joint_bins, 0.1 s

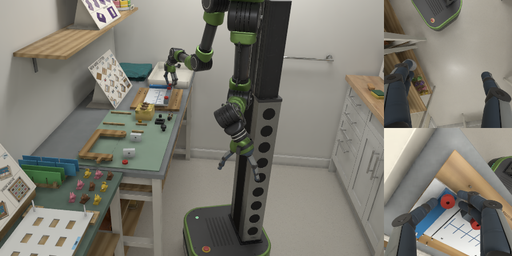R joints 74 15 74 11 -52 160, 244 -735 77, -3 2 -100, -52 85 3, 38, tips 0 -29 145, 12 26 147, -12 27 146. L joints 65 -18 125 -38 -98 -113, 137 486 168, 0 -6 -100, -78 62 -4, 126, tips 0 75 145, 12 -74 147, -12 -74 147. Torso joints 816. Base. Camera 546 1591 949, -17 -87 -46, -98 18 3

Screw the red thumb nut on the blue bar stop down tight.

129 128 128 136 125 114 73 128 128 128 128 128 128 128 128 128 128 128 128 128 128 128 255 128 128 128 128 128 128 128 128 128 128 128 128 128
